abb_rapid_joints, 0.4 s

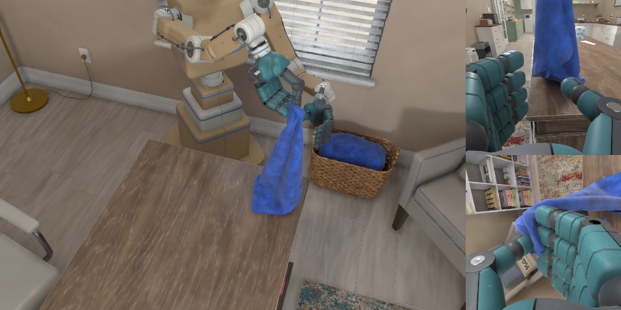R joints 102 19 39 27 -92 165, 832 -89 1205, 61 24 -75, -61 -46 -65, 0, tips 0 -26 177, 43 0 182, 14 0 182, -14 0 182, -43 0 182. L joints 35 17 83 82 -45 34, 756 82 929, 67 -75 -1, -75 -67 0, 51, tips 0 40 180, 43 -37 184, 14 -37 184, -14 -37 184, -43 -37 184. Torso joints 367. Camera 1728 -751 2145, -61 31 -73, 45 89 0
T_ROB_R: MoveAbsJ [101.6,18.9,38.9,26.8,-92.2,164.7], vmax, fine, tool0;
T_ROB_R: g_MoveTo 0.2;
T_ROB_R: Set_thumb [0.0,-26.1,177.2];
T_ROB_R: Set_index [42.7,-0.1,182.2];
T_ROB_R: Set_middle [14.2,0.0,182.2];
T_ROB_R: Set_ring [-14.2,-0.1,182.2];
T_ROB_R: Set_little [-42.7,-0.1,182.1];
T_ROB_L: MoveAbsJ [35.4,16.7,83.4,82.5,-44.7,33.8], vmax, fine, tool0;
T_ROB_L: g_MoveTo 51.2;
T_ROB_L: Set_thumb [0.0,40.0,180.4];
T_ROB_L: Set_index [42.7,-37.0,183.7];
T_ROB_L: Set_middle [14.2,-37.0,183.7];
T_ROB_L: Set_ring [-14.2,-37.0,183.7];
T_ROB_L: Set_little [-42.7,-37.0,183.7];
Set_torso [367.0];

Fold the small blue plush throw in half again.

T_ROB_R: MoveAbsJ [107.0,17.5,26.6,26.5,-84.6,162.8], vmax, fine, tool0;
T_ROB_R: g_MoveTo 0.0;
T_ROB_R: Set_thumb [0.0,-10.2,171.7];
T_ROB_R: Set_index [42.7,-6.7,178.7];
T_ROB_R: Set_middle [14.2,-6.4,178.6];
T_ROB_R: Set_ring [-14.2,-6.7,178.7];
T_ROB_R: Set_little [-42.7,-6.7,178.7];
T_ROB_L: MoveAbsJ [35.2,16.9,83.4,82.2,-43.8,34.1], vmax, fine, tool0;
T_ROB_L: g_MoveTo 51.3;
T_ROB_L: Set_thumb [0.0,39.5,180.3];
T_ROB_L: Set_index [42.7,-36.3,183.8];
T_ROB_L: Set_middle [14.2,-36.3,183.8];
T_ROB_L: Set_ring [-14.2,-36.3,183.8];
T_ROB_L: Set_little [-42.7,-37.7,183.7];
